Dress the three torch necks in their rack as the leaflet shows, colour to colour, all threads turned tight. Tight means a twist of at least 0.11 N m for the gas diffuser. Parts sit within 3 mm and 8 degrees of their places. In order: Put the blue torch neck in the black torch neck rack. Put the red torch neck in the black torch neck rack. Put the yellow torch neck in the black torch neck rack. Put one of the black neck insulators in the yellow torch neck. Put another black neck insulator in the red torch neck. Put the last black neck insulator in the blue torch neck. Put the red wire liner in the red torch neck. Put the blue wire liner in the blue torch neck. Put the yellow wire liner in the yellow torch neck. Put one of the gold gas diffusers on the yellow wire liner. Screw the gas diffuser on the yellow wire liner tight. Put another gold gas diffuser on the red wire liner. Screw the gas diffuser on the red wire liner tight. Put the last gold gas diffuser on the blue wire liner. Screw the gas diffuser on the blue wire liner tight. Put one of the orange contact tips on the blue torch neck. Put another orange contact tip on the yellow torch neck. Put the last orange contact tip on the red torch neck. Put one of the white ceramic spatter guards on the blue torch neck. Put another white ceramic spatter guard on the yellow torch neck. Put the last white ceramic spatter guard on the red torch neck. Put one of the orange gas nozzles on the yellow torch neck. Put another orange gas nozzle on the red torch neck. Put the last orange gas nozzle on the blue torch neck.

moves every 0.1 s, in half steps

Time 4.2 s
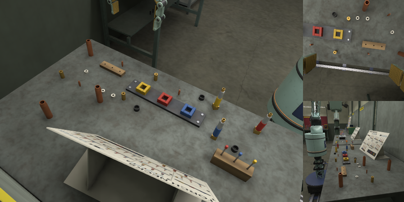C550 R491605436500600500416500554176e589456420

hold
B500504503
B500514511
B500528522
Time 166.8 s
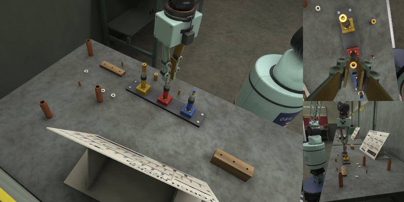C550 R525634395500600500584500555016e603462409

R500502500500586500500
R500502500500586500500
R500502500500586500500
R500502500500586500500
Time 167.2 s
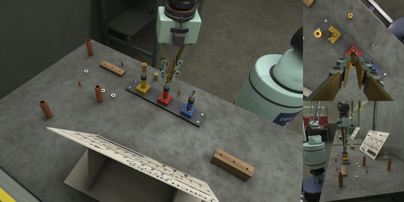C550 R525634396500600500600500496016e603462409

R500502500500586500500
R500502500500586500500
R499502501500588500500
R497500500500588500500
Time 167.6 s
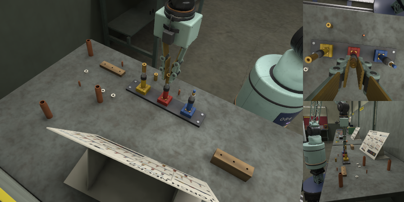C550 R525634396500600500578500438016e603462410

R499500499500586500500
R500502500500586500500
R501502499501568501500
R500502500500534500500
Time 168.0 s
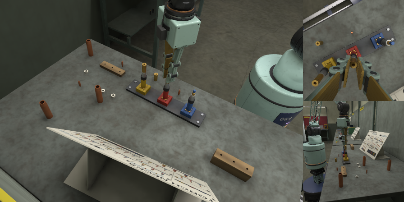C550 R525634395500600500536500407016e603462409

hold
R500502500500500500500
hold
hold
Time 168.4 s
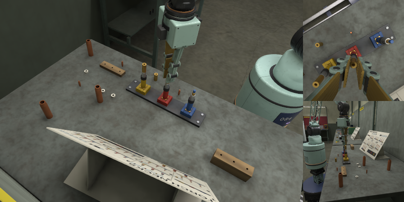C550 R525634395500600500535500406016e603462409

hold
R499502501500500500514
R499502501500500500510
hold
hold
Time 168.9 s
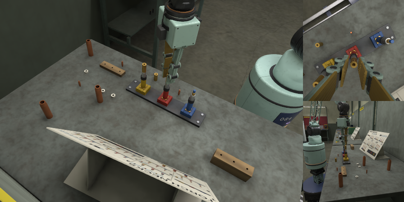C550 R525635395500600500535500406027e602462409

hold
hold
R500500500500484500500
R501500499500452500500
R501500499500426500500
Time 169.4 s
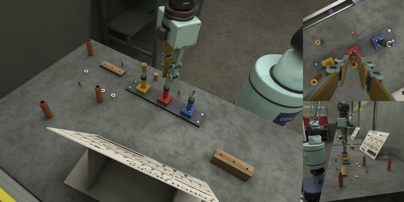C550 R525635395500600500548500412027e602462409

R500500500500416500500
R500500500500416500500
R500500500500416500500
R500498500500416500500
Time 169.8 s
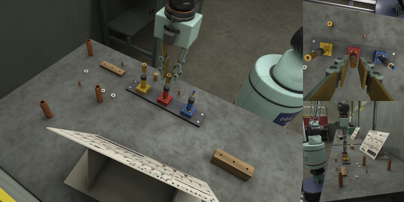C550 R525635395500600500589500455027e603462409

R500498500500416500500
R500500500500416500500
R500500500500416500500
R501500501500416500500
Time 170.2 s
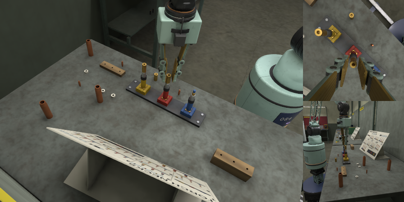C550 R525634395500600500599500514027e603462409

R501500501500416500500
R500500500500416500500
R499500499500416500500
R499500499500416500500
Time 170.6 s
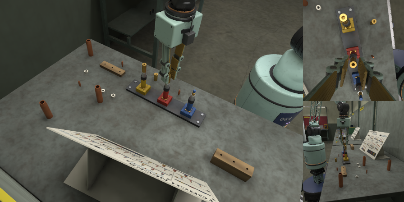C550 R525634395500600500573500568027e603462409

R500500500500416500500
R500500500500416500500
R500500500500416500500
R499500499500416500500
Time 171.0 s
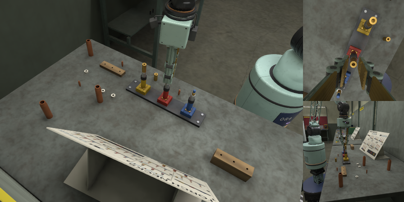C550 R525634395500600500522500598027e603462409

R500500500500416500500
R500500500500416500500
R500500500500416500500
R500500500500416500500
